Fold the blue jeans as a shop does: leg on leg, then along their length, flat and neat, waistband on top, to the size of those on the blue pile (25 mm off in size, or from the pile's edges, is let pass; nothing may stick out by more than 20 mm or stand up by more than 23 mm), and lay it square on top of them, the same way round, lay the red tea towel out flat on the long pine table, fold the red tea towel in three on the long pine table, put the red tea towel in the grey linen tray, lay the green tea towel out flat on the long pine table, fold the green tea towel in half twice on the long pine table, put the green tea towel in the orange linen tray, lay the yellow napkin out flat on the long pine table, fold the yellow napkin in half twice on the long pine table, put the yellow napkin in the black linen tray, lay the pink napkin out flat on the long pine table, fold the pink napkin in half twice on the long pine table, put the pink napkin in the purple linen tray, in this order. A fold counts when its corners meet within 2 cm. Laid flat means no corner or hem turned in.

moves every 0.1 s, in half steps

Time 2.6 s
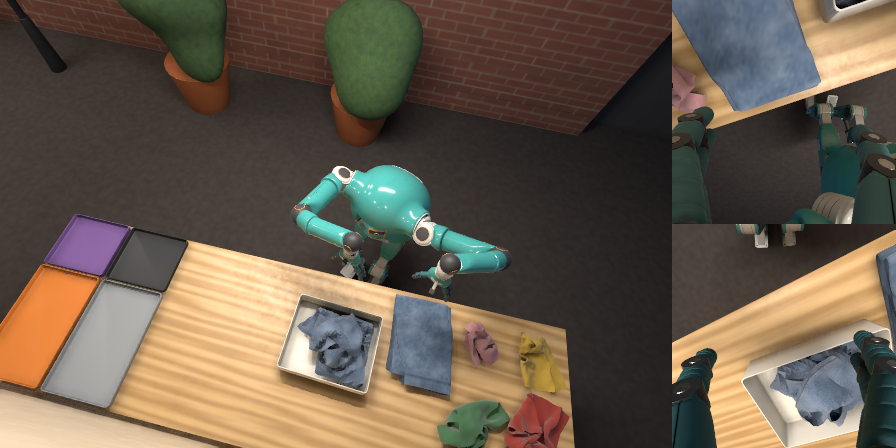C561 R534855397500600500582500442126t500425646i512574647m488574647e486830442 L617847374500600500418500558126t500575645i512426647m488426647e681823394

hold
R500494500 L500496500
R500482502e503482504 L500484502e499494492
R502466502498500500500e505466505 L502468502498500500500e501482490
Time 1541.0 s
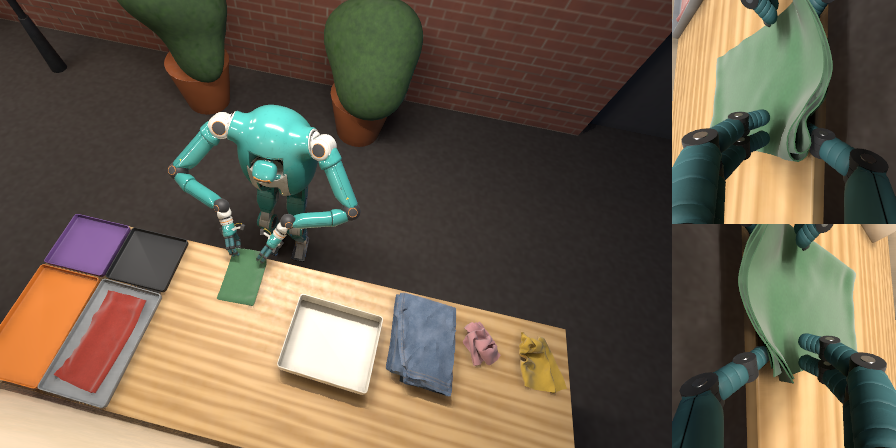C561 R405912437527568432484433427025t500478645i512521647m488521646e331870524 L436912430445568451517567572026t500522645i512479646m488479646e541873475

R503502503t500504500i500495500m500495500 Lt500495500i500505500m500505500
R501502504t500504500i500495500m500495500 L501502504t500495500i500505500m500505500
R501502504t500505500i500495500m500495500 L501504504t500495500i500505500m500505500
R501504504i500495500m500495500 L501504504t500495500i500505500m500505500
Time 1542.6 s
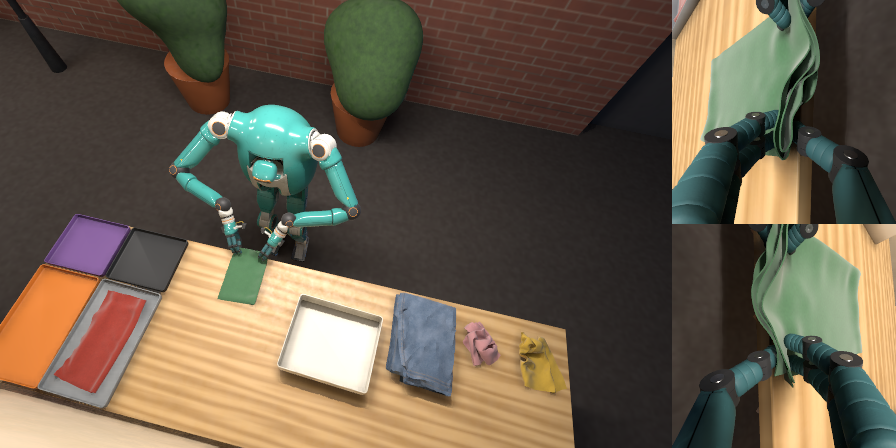C561 R406914440528567431484433428001t500490646i512508648m488509648e331872526 L436914433445568451517567572002t500511647i512492648m488492648e542875477

Lt500473485i500520490m500521489
Lt500470483i500522488m500523488
Lt500469482i500523488m500524487
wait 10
R497494497 L500492498
R496482491 L500480492500500500500
R496464483498500500500t500526485i500478488m500478489 L500464484498500500500
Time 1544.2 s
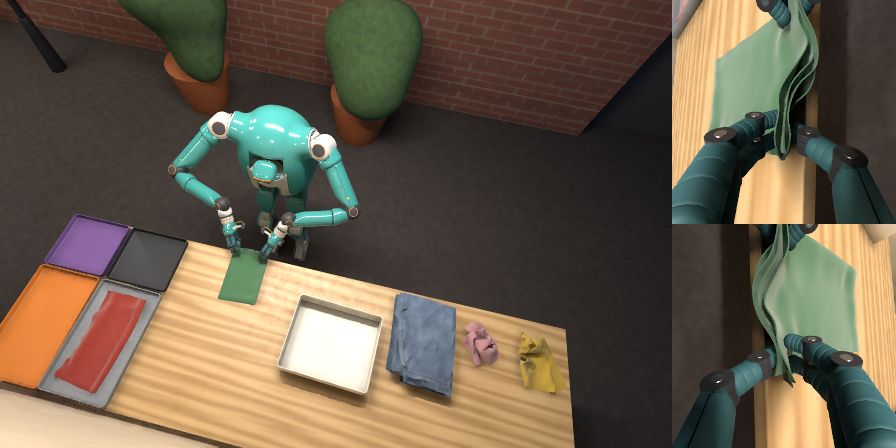C561 R406912439527567431484433428001t500490646i512508648m488508648e331871526 L437911431445568451518567572002t500510647i512492648m488492648e542874476

R497450478t500521489i500482491m500483492 L499450478496500501500
R496436474496500501500t500515493i500487494m500487494 L493436471496500501500t500470482
R493426471 L489426466496500501500
R491424471496500501500 L491422465496500501500
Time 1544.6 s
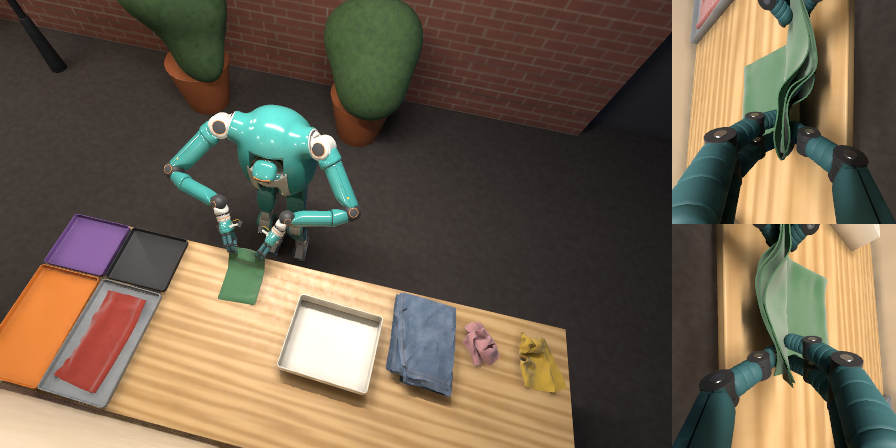C561 R404897433527566430484431429001t500490646i512508648m488508648e329864520 L435897425445566448517569570001t500510647i512492648m488492648e541867470

R491426473496500501500 L494424468496500501500e490466469
R491424473496502501500 L495422470496500501500e489464472
R491422471495502503500 L495418470496500501500e488460470
R493418471495500503500 L493418471494500499500e487456470
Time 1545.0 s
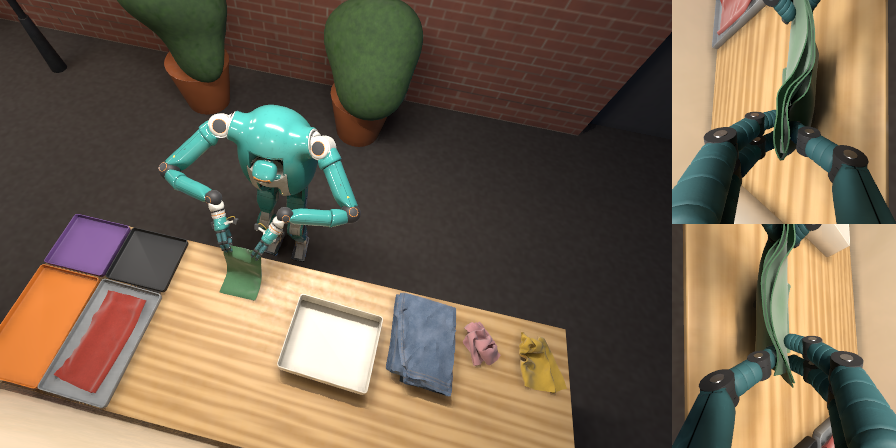C561 R403880427525563427485428432001t500490646i512508648m488508648e328855514 L434879418444563446516572568001t500510647i512492648m488492648e539858463

R493422473496500501500 L493426473496498499500
R491416473494502501500 L492422475494498501500
R492418475e502460475 L491424480494498501500
R494420477497502503500 L491424482494498499500
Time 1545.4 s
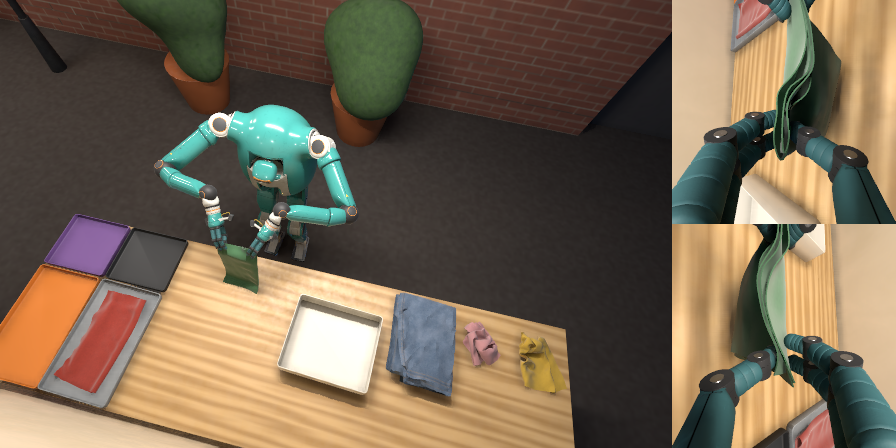C561 R401862421524562425485426434001t500490646i512508648m488508648e327846508 L432862413445561443515575565001t500510647i512491648m488492648e536850458

R499420478495502503500 L493420479494498499500
R496420476493502504500 L494418477494498499500
R494422475493502504500 L496418476494498499500
R495430479495502503500 L497426480494498499500
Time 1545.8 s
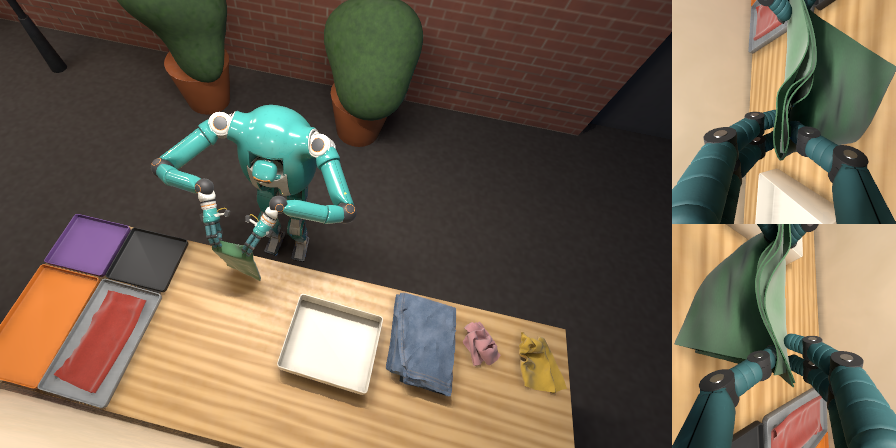C561 R400845416521558422486422438001t500490646i512508648m488508648e329837502 L431845408446558439515577561001t500510647i512491648m488492648e532839453

R498440482497502503500 L496438484496498499500
R499456488 L497454488
R498470492498500500500 L498470492498500500500
R499486496 L499486496
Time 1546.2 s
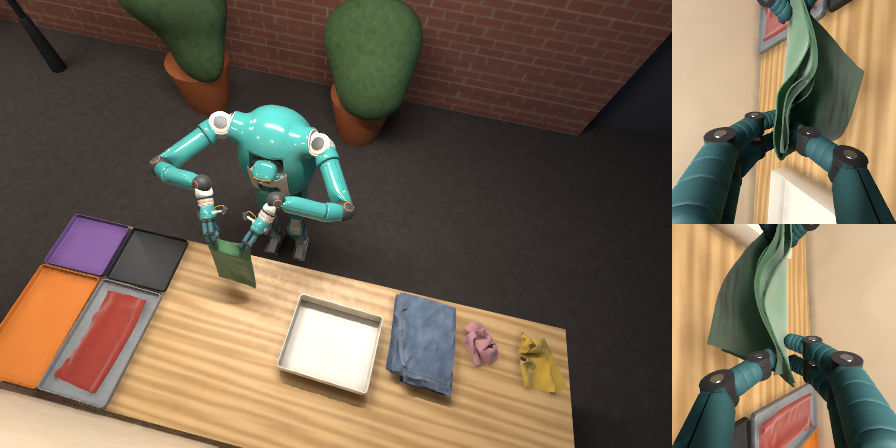C561 R400837414520558421486422440001t500490646i512508648m488508648e330830500 L431836406447558438515578560001t500510647i512491648m488492648e530833451

hold
hold
hold
hold
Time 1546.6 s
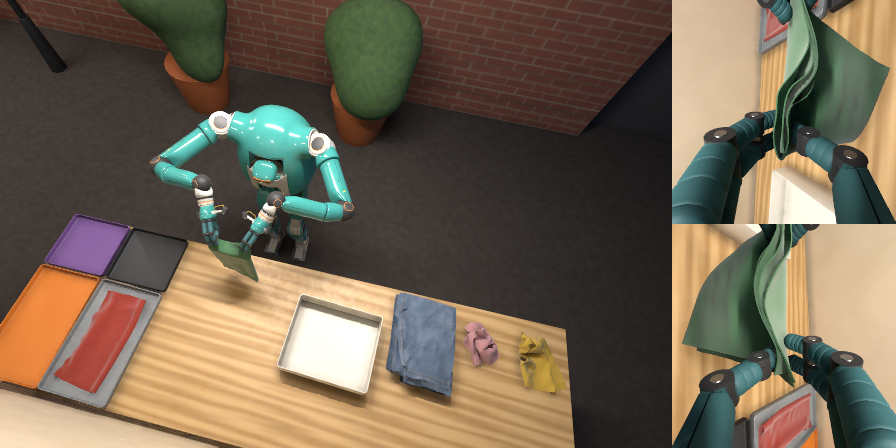C561 R400837414520557421486421440001t500490646i512508648m488508648e330830499 L431836406447557438514579560001t500510647i512491648m488492648e530833451

hold
hold
hold
hold
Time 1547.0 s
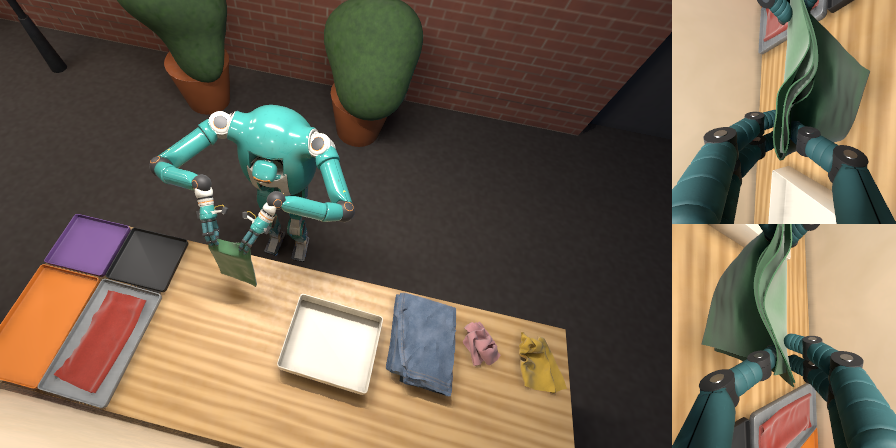C561 R400837414520557421486421440001t500490646i512508648m488508648e330830499 L431836406447557438514579560001t500510647i512491648m488492648e530833451

hold
hold
hold
hold
